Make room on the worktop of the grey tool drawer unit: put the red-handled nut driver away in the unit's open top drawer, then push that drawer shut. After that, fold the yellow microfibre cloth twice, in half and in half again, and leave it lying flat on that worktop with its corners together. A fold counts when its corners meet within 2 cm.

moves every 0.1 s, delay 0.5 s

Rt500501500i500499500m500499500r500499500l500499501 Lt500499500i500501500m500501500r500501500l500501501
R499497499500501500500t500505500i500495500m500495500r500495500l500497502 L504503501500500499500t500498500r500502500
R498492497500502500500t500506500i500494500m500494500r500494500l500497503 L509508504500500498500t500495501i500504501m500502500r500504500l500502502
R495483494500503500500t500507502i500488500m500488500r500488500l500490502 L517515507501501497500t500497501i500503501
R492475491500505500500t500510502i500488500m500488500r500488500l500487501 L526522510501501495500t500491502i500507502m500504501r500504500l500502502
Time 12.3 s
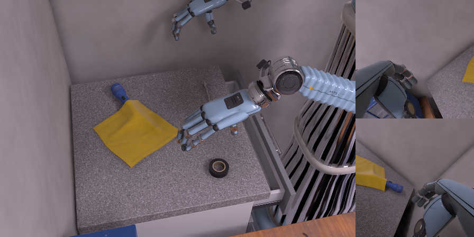C549 R513719544500600500402500479108t516523626i525655627m507655627r489656622l472656603e619662579 L519699411500600500598500521108t516477626i525345627m507345627r489344622l472344603e629668411

R489468489500507500500t500510500i500488500m500488500r500488500l500488500 L532528513501501493500t500501500i500500499m500501500
R487463487500508500500t500512500i500488500m500488500r500488500l500490499 L535531515502501492500t500492501i500508501m500507501r500504500l500502501
R487463487500508500500i500488500m500488500r500488500l500490499 L536533516502501492500t499500500i500502498m500504499l500503501
R489466487500507500500i500495500m500495500r500495500l500496499 L536533516502501492500t500498501i500503499m500504500r500503500l500503500
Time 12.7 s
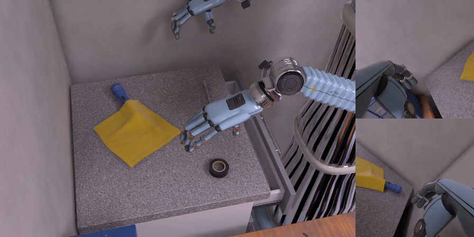C549 R513717543500600500402500481105t516528626i525650627m507650627r489650622l472653605e619662578 L521701412502600500598498521108t516474627i525347628m507346627r489347622l472346604e630669412

R492473490501505500500t500505498i500496500m500496500r500496500l500497500 L537532516502501491500t500499499i500501499m500503499r500503500l500503499
R494481494501504500500t500504499m500498500l500499500 L537532516501501491500t500497500i500501500m500501500r500505500l500503499
R496490496t500501500m500499500 L536532516501501492500t500492501i500505501m500503500l500503500
R499496498t500508501i500492500m500495500 L536532515502501492500t500497499i500504500m500505500r500503500l500503500
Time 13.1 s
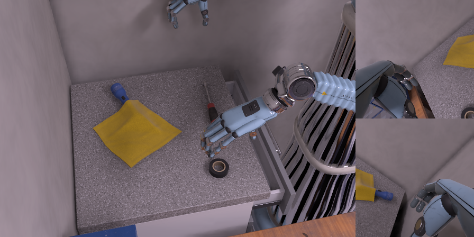C549 R508702538500600499400500492079t516538630i525633627m506634627r489634622l472636607e615664574 L536714418512599502597488519100t516469628i525353629m506351628r489351622l472349606e640672414

Rt500505500i500499500m500499500 L536532515502501492500i500504500r500503500l500503500
Rt500504500i500501500 L536532515502501492500t500499498i500503500m500505500r500503500l500503500
Rt500501500i500502500m500501500 L537533516502501491500t500498499i500503500m500504500r500504500l500503500
Rt500501500i500502500m500501500 L537533516501502491500i500503500
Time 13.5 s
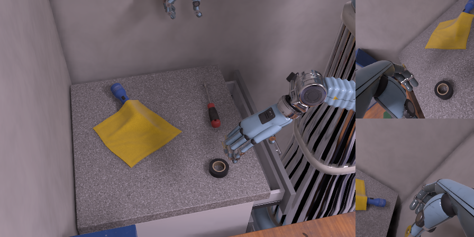C549 R504692534500600500400500500066t516545628i525628627m506628627r489629622l472631606e608665569 L553728425524597504595475517096t516467628i525355627m506354627r489356622l472353606e651674418

L535533514501502492500t500498500i500501500m500501500
L532533512502501494500t500493501i500506500m500503500
R500500500 L525534509501500495500t500497500i500502500m500502500
L516534507501500497500t500493501i500505500m500503500
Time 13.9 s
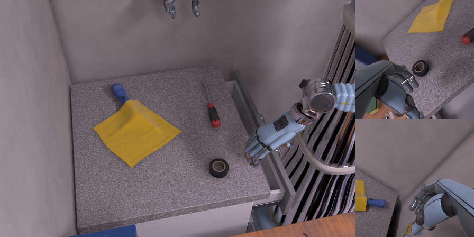C549 R504692534500600500400500500060t516550628i525626627m506627627r489628622l472631606e607665569 L569742432536593506592464515087t516464627i525360628m506360627r489360622l472357606e660674422

L508534504t500501500i500497500m500499500
L504532501
L502526500
L501518500
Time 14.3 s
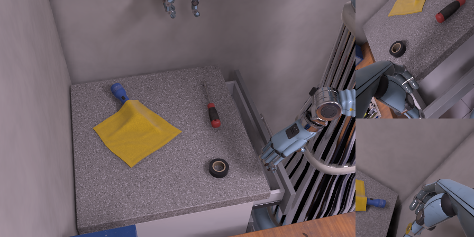C549 R504692534500600500400500499060t516551628i525627627m506627627r489628622l472631606e607665569 L584757438546589507588453513079t516459627i525365628m506363627r489362622l472359606e666674426

L503510501
L505503501
L512500502
L519500504
